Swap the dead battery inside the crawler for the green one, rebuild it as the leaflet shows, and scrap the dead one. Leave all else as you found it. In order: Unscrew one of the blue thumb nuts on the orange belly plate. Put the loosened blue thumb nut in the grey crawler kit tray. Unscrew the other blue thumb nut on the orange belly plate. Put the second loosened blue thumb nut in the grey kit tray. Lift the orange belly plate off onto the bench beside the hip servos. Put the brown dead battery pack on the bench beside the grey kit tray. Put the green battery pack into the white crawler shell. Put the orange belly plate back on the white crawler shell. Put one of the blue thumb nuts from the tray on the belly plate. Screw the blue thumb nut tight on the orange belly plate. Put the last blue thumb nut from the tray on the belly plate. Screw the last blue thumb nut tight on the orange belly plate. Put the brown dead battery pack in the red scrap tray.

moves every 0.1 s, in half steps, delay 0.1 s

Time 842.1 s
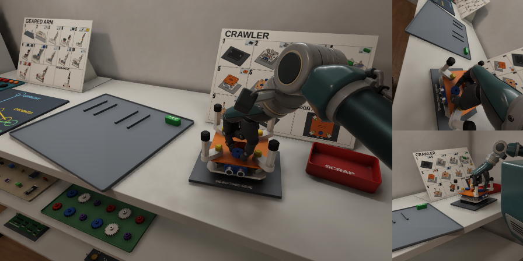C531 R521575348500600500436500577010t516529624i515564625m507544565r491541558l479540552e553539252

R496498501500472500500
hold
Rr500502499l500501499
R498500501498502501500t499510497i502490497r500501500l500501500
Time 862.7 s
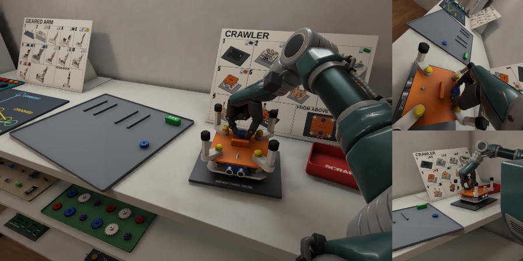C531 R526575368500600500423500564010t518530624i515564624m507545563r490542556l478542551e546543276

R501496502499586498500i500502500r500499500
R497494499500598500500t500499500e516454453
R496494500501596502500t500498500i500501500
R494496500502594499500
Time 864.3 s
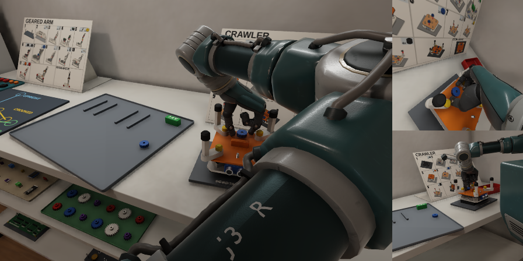C531 R527575369500600500599500514018t516524624i515570625m507543573r490541562l479539557e535520289

Ri500499500r500499504l500500503
Rt499504501i500494500
R497500497
R497500497500496500500t500504500i500494500
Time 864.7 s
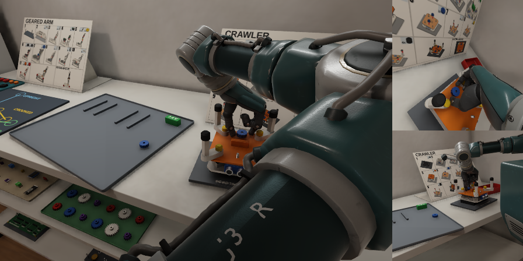C531 R527575369500600500599500514017t515524624i515569626m507543574r490540565l478539560e535520289

R497500499500494500500t500502499i500498499
R497500499500488500500t501507498i501493498m500500499r500500499l501500499
R496500500500482500500t501513496i502487496m500500497r500500497l501500497
R496500500500452500500t501516495i502485495e523498465
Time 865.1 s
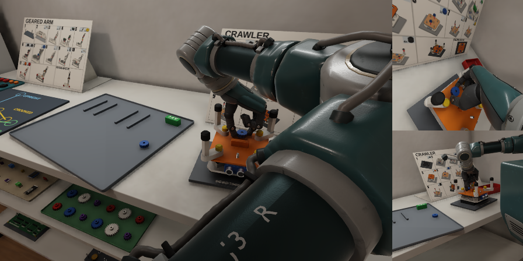C531 R527575368500600500598500520011t516528624i515564625m507543574r490540565l479539559e537520287

R498500501500414500500t500515496i502485495m500500497r500500497l501500497
R498500501500406500500m500500497r500500497l501500497
R498500501500430500500m500500497e532514446
R496500501500452500500m500500497r500500497l500500498
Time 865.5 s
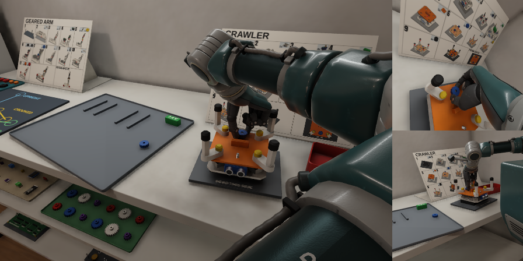C531 R527575368500600499579500562010t516528624i515564625m507544570r490540562l479539556e543521277

R496500500500460500500m500500497r500500497l500500498
R497500499501460502500
R498500501501460502500m500500497r500501498l500501498
R498500501500454500500e511504474
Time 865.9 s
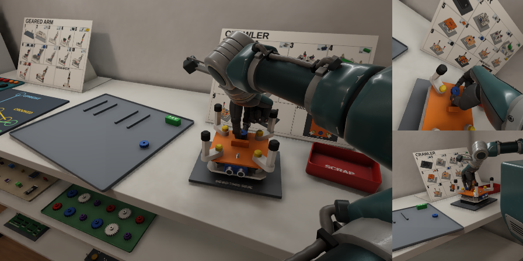C531 R527575369500600499555501583010t516528624i515564625m507544566r491540558l479539553e546523271

R497500499500436500500
R497500499500418500500m500501498r499501499l500501499
R498500501501410502500
R498500501501410502500e507542502
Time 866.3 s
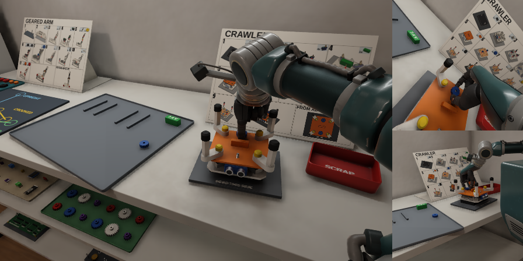C531 R527575369500600499515501599010t516529624i515564625m507544564r490541557l479540552e549526266

R498500501502410499500t499515496r500502499l500501499e502556516
R498498501502404499500e492590546
R498500501500394500500e475600572
R497502499499410503500
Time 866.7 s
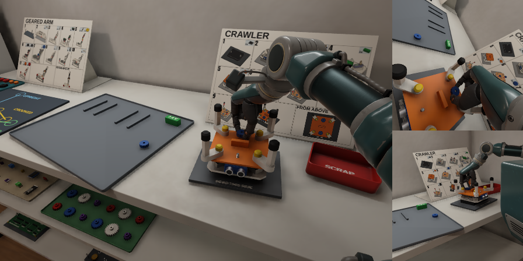C531 R527575369501600500452500588011t516528624i515563625m507545563r490543556l478542551e549538269

R497500499498450501500
R497500499
hold
hold
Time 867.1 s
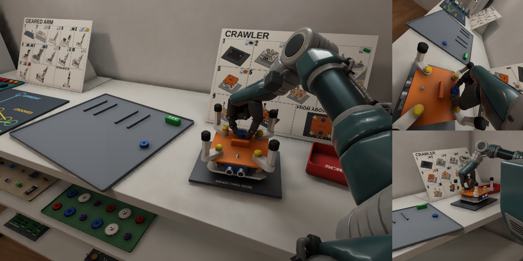C531 R527575369500600500421500562011t516529624i515564625m507545563r490543556l478542551e546546278

R497500499500514500500t499507498i501492498
R497498499500530500500t501500500i500499500
R497498499500560500500t500499500i500501500
R498496501500586500500t501498500i500501500
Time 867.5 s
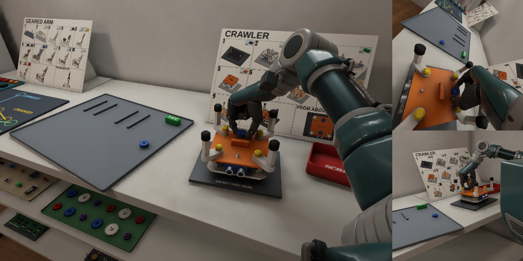C531 R527575369500600500428500569012t515528624i515564625m507545563r490543556l478542551e547546276

R497494499500600500500t501498500i500502500
R496494500500602500500t501498500i500502500
R496496500500602500500
R496498500500604500500
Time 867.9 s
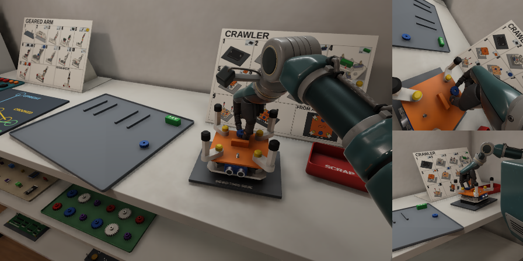C531 R527574369500600499484501599016t516525624i515567625m507545563r490543556l478542551e550542267

R496500501500606500500t499499500i500501500m500499505r500498504l500498504
R496498501500612500500i500501500m500498507r500499504l500499503
R496500501499620498500i500502500m499499509r500498507l501498506
R496500501499624498500m499500506
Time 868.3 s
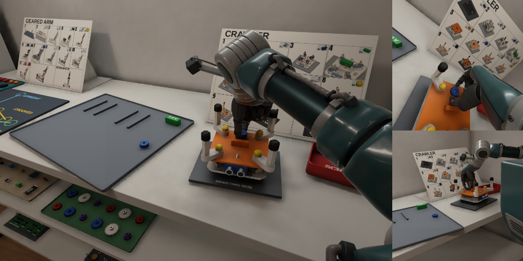C531 R527574369499600500564501577017t516524624i515569625m507543568r490541559l478540554e546536277

R496504500499624498500m500500502r500500504l500500503e440462593
R497502497499592498500m500500502r500500502l500500502e450454565
R499498496499546498500r500500502l500500502
hold
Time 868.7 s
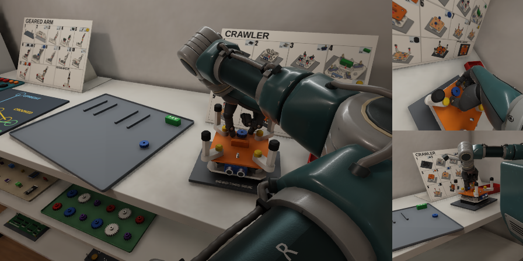C531 R527575369500600501598500519017t516524624i515570625m507543572r490541564l478540558e538530289

Rm500501501
Rt499501500r500500501
Rt499504500i500496500
R496502500498498501500e498492501
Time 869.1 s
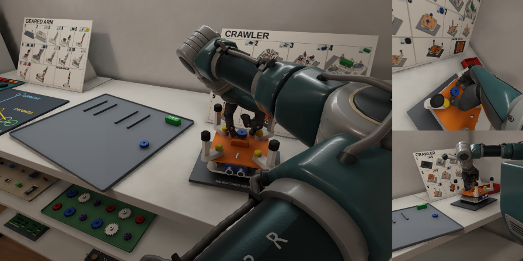C531 R527575368500600501599500514018t515524624i515570625m506543574r490541566l478539559e537529289

R497502499498496501500t500504500i500495500e497482499
R497500499499494498500t500499500i500495500e499480496
R497500499500488500500t500501500i500499500e503488492
R497500499500480500500t501507498i501494498m500500499r500500499
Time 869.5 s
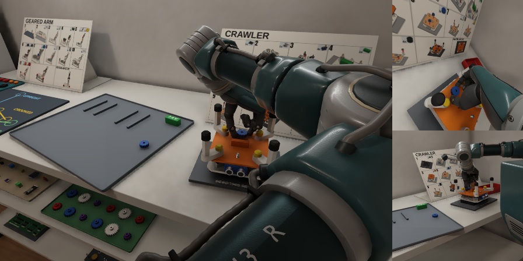C531 R527575368500600500599500516013t515527624i515566626m506544574r490541566l478539559e537526289

R498500501500448500500t501513496i502488496m500500497r500500497l501500497
R496502501500408500500t501516496i502485496
R498500501501384502500t501514496i502487496m500500497r500500497
R498500501501380502500i502487496m500500497r500500497l501500498
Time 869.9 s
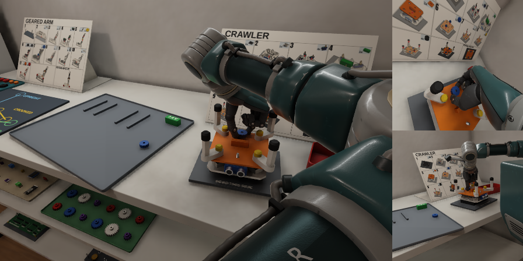C531 R527575368500600499587500550010t516529624i515564625m507544572r490541564l479539557e542527281

R496502501500384500500t500514496m500500497l500500498
R496500501500392500500m500500497r500500497l500500498
R496500500501398502500m500500497r500500497l500500498
R496500500501402502500
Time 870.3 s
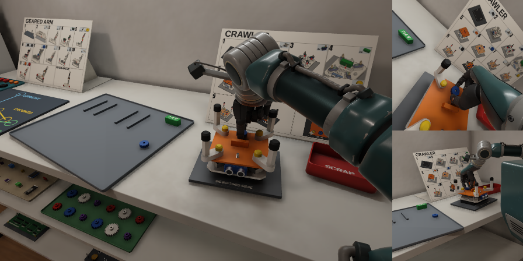C531 R527575368500600499523501597010t516529624i515564625m507544568r490540561l479539555e549534268

R496502500501402502500m500500497r500501497l500501498
R496500501500400500500
R498500501502398499500e478550558
R497500499502404499500t499514496m500501498r499501499l500501499
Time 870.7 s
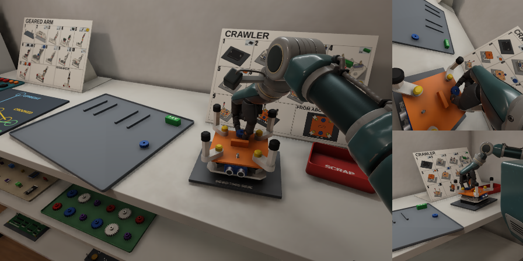C531 R527575369500600499456501590010t516529624i515564625m507544565r490541557l479540552e549541269

R497500499500440500500
R496500500500476500500
Rr500501499l500501499
hold
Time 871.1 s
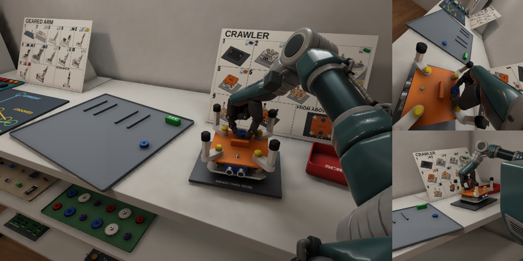C531 R526575369499600500421500562011t516529624i515564625m507545563r490542557l478541551e546546278

R497500499499504498500t500510498i502490498
R497500499499514498500t500503499i500497499l500499501
R497500499499532498500t500499500i500501500r500499501
R500498500500562500500i500501500
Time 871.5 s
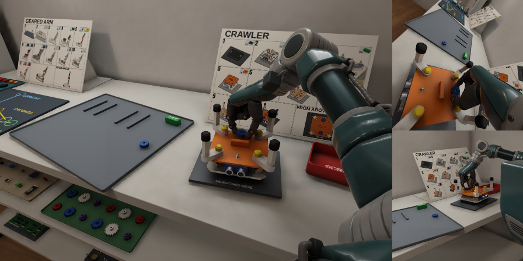C531 R526575369500600500425500567012t515528624i515565625m507545563r490543556l478542551e547546276

R500496500500588500500t501498500i500502500
R497496499500600500500i500502500
R496496500500602500500
R496496501500602500500e501478497
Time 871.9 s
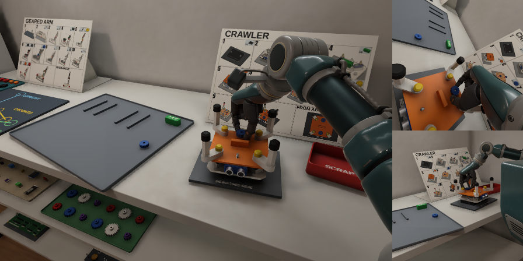C531 R527575368500600499468501595015t515526624i515567625m507545563r490542557l478541552e550544268

R496496501500606500500t500498500i500501500m500499505r500500503l501500501
R496498501500610500500m500498507r500499504l501497503
R496500500502616499500i500501500m500498508r500499503l501498505
R497500499499622498500i500501500m499500506r500499505l500500504e462476578
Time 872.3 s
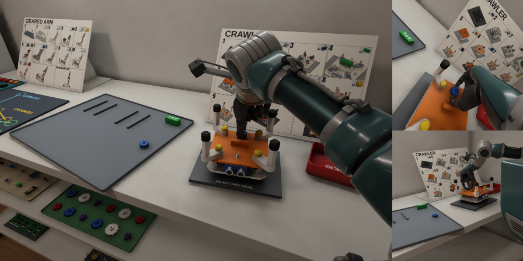C531 R527574368499600499541501591016t516525624i515568625m507544567r490541559l478540553e549539270

R497502499499626498500l501500503
R497502499497622499500m500500502r500500504e439454591
R495502498497584499500m500500502r500500502l500500502
Ri500501500r500500502l500500502e476470527
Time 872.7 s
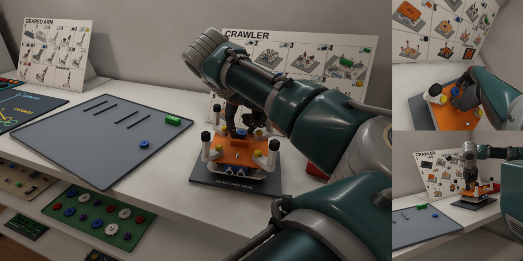C531 R527575369499600500595501530017t516524624i515570625m506543573r490540564l479539558e540533286

Rt500506499i500495499m500501500r500500501l500500501
R499498498500500500500t500511498i501490498m500500497r500500498l500501498
Rt501515497i502486497r500500497l501500497
Rt499496501i499504501m500500502r500500501l500500501
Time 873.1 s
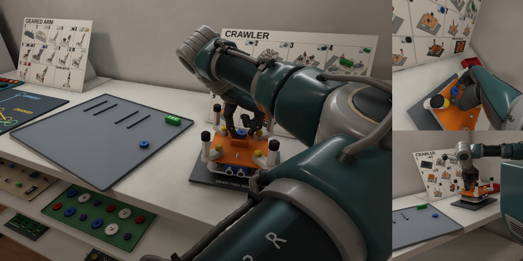C531 R527575368500600500599500514011t516528623i516565624m506543572r490540564l478540558e538530289

Rt499494501i499506501m500500502r500500502l500500502
Rt499498501i499503501m500501503
Rt501507499i501494499m500501499r500500499
Rt501515497i501486497m500500497r500500497l501500497e498492501
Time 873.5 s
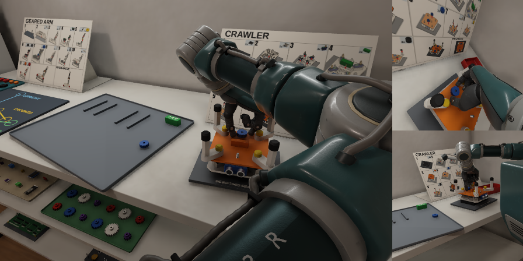C531 R527575368500600500599500514017t515524624i515569625m506543574r490540566l478539559e538530289

R496500501500496500500t500501500i500498500m500500501r500500501l501500501e497482499
R498500501499492498500t500502499m500500502e500484496
R497500499500486500500t501508498i501495499m499500500r500501500l500500501e506492489
R497500499500476500500t502515496i502488496m500500497r500500497l500500497
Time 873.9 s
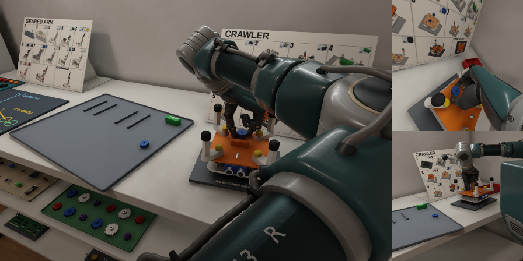C531 R527575368500600500599500517012t515527624i515566625m507543574r490540566l479539559e537527289

R498500501500440500500t501515496i502486496l500500497
R499500503500402500500m500500497r500500497
R498500501501380502500m500500497r500500497l501501498
R498500501500376500500t501515496m500500497l501501498
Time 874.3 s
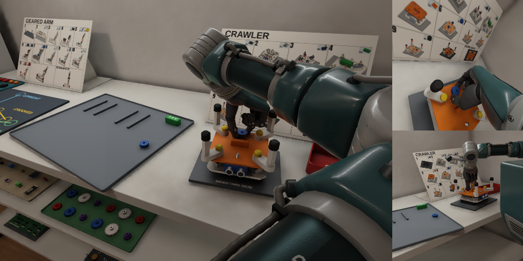C531 R527575368500600499584501554010t515529624i515565625m506543571r490540562l479539557e543528280

R496502501500384500500m500500497r500500497l501501498
R496502501501392502500m500500497l500500498
R498502501501398502500m500500497r500501497l500500498
R498500501501402502500
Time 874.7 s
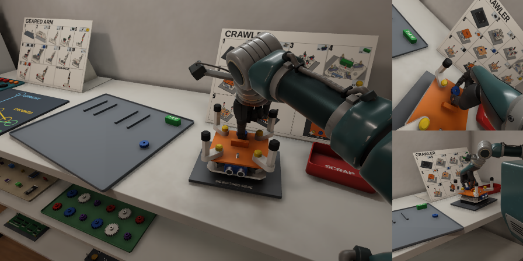C531 R527575368500600499509501600010t516529624i515565625m506544566r491540559l479540554e550537266

R496500501501404502500i502487496m500501498l500501498
R496500501501400502500
R496500500501396502500t499514496m500501498r499501499e474552560
R496502500501412502500
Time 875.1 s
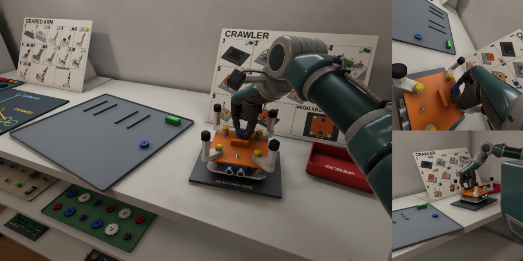C531 R527575369501600499452501587010t516529624i515565625m506544564r491541557l479541552e549542270

R496502500499452503500
R495500498498484501500r500501499l500501499
hold
hold
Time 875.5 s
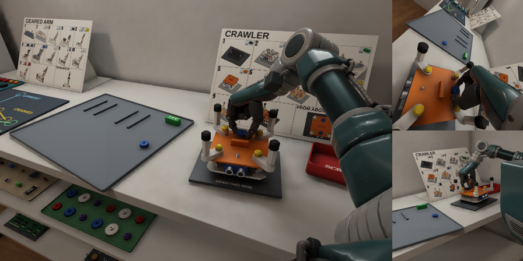C531 R527575369500600500421500562010t515529624i515565625m507545563r490542556l478542551e546547278

hold
R496500501500512500500t501511497i502489497
R496500501500530500500t500504499i501496499
R498498501499560498500t501500500i500501500
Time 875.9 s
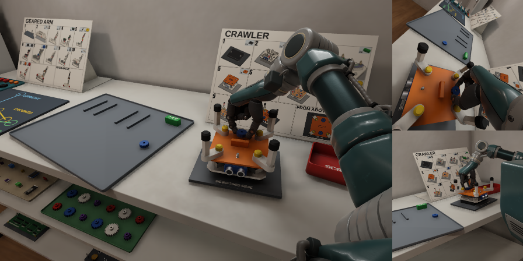C531 R527575369500600500423500564011t515529624i516564625m507545563r490542556l478542551e546547278

R498496501499588498500t500499500i499502500
R498496501500602500500t501499500i500502500
R496496500503602501500t501498500i500502500
R496496500502602499500
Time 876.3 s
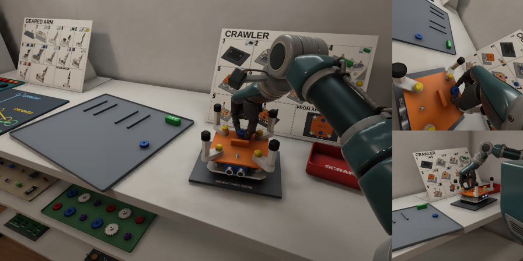C531 R527575369500600499476501597014t514527624i516567625m507545563r490542556l478542551e550543268

R496498500500604500500i499500500
R496498501500608500500t500498500m500499503r500499502l500499501
R496498501500616500500i500501500m500499506r500497503l501497503
R497498499500622500500m500500507r500498506l501497504
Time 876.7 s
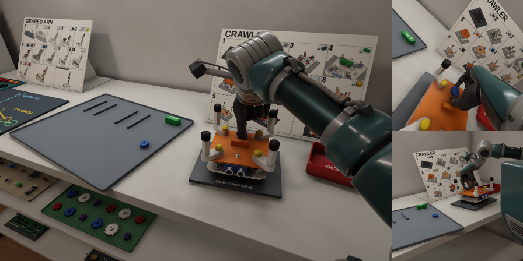C531 R527574369500600499547501588016t515525624i515567625m507544564r490542557l478542551e548538273

R497502499499626498500m500500504l501498505e450478591
R497506499497624499500m500500502r500500503l500500504e441458590
R497502497497588499500m500500502r500500502l500499503e452456564
R497498497499540498500i499501500r500500502l500500502
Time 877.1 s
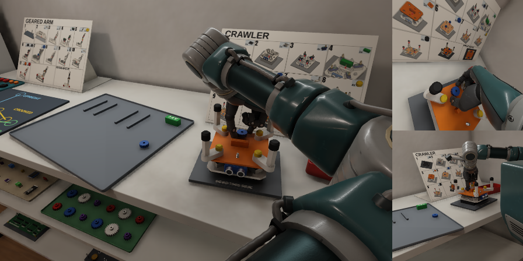C531 R527575369499600500595501531017t515524624i515569625m507544570r490540562l479539556e540534286

R499500496497510499500m500500502r500500502l500500502
Rm500500502r500500502
Rm500500502r500500502
Rt500501500m500500503
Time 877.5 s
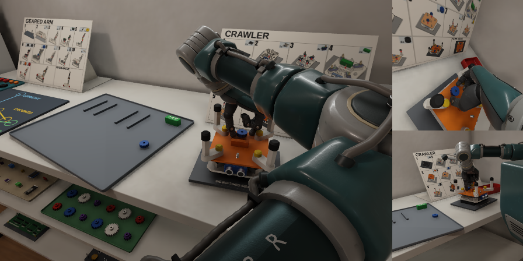C531 R527575368500600499599500513018t515524624i515570625m507544572r490540564l478539559e537530290

Rt500504500i500497500
R497498499500498500500e499488498
R498498501502496499500t500504500i500497500e500482496
R498498501502494499500t500501500i500497500e502482493
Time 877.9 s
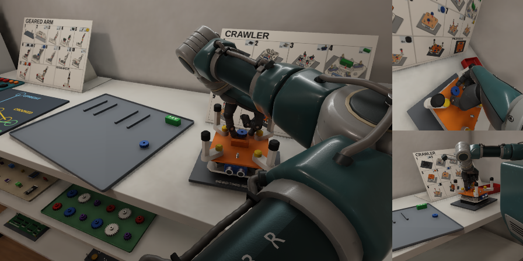C531 R527575368500600499599500514014t515527624i515568625m507543574r490540566l478539559e537528289

R497500499500488500500t500499500i500497500e506492489
R497500499500478500500i500496500
R498502501500444500500i500496500
R496502501498404501500t501505499i501497499m500500499
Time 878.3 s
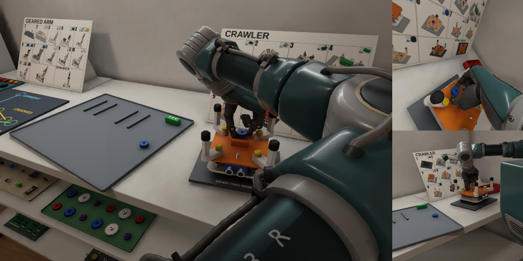C531 R527575368500600500597500523013t515526624i515566625m507543575r490540566l478539559e538527287

R497502499498380501500t501511498i502492498m500500497r500501498l501500498
R496502500500376500500t501517496i502487496r500500497
R496500500503382501500t500515496i502486496m500500497l501501497
R496500501503390501500i502485496m500500497r500500497
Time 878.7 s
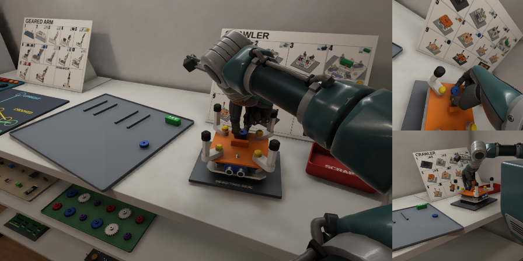C531 R527575368500600499547501588010t516529624i515565625m507544572r490540563l479539557e549534269

R498500501501398502500m500500497r500500497l500500498
R498500501500402500500m500500497r500500497l500500498
R498502501500402500500
R496500501501400502500t499515496m500500497r500500497l500501498
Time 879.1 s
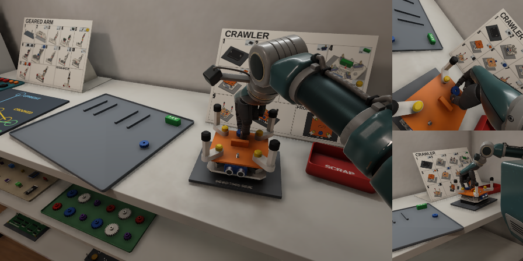C531 R527575369500600499486501599010t516529624i515564625m507544569r490540561l479540555e550539267

R497500499501398502500e475552562
R497502499501410502500m500500497r500501498l500501498
R496502500500446500500
Rm500501497r499501499l500501498
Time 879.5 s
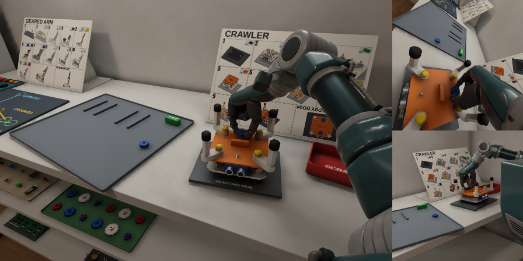C531 R527575369500600500427500568010t516529624i515564625m507544566r490540558l479541553e546547276

hold
hold
R497500499498512501500t499509498i501491498
R497500499500530500500t500502500i500498500m500500501l500500501
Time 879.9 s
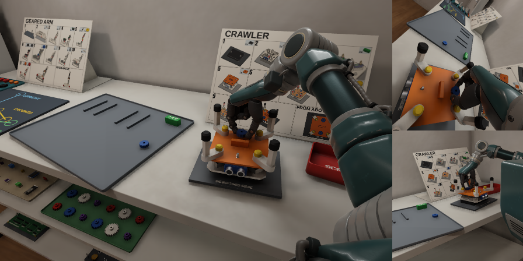C531 R527575369500600500422500562011t516529624i515564625m507545563r490541557l478542551e546547278

R497498499500560500500t500499500i500501500
R498498501500588500500t501499500i500501500r501500500
R498496501500602500500t501498500i500502500e520470453
R497496499500602500500t501498500i500502500
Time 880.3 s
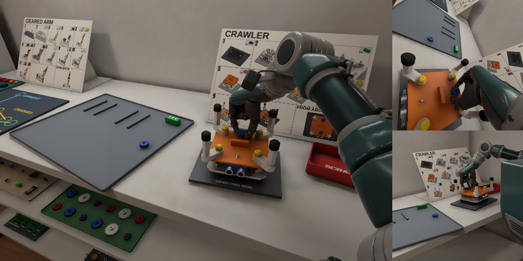C531 R527575369500600499450501587014t515527625i515566626m507545564r490541557l478542552e549547271

R496496500500602500500t501497500i500504500e503480492
R496496501500604500500i500502500
R496498501500608500500m500499502r500500502l500499501
R498498501500616500500t499500500m500499505r500498503l500500502
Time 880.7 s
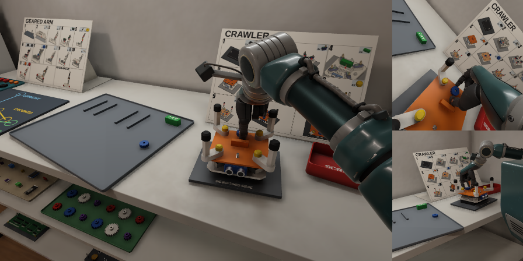C531 R527574369500600499520501598018t516524625i515569626m507545564r491541557l478542552e550541268

R496500500500622500500m499500506r499499505l501498505e462472578
R496502500499626498500i500501500m499500506l500499503
R496504500499624498500m500500502l500500503e443462589
R497502497499588498500m500500502r500500502l500500502e454458563
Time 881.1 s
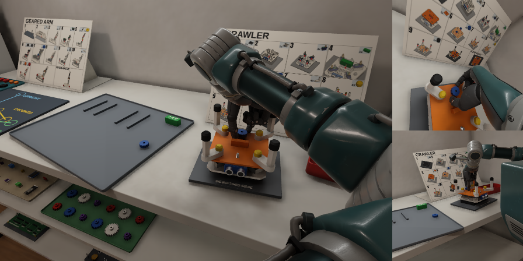C531 R527575369499600501591501541018t515524625i515570626m506544571r490540562l478540556e540535286

R499500496497540499500m500500502r500500502
R499500496497510499500r500500502
Rm500500502r500500502l500500501
Rm500500502
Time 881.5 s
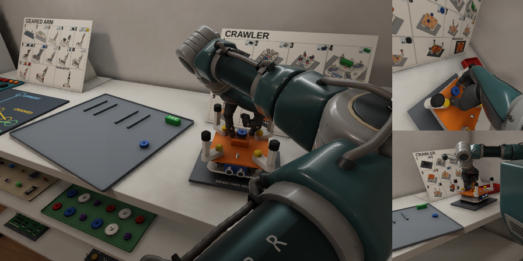C531 R527575368500600500599500514018t515524625i515570626m506544572r490540564l478540558e538531290

Rt500503500i500497500l501499502
Rt500506500i500494500l501499501
R497500499498498501500e499488498
R498500501500496500500t500502499i500497499e500484496
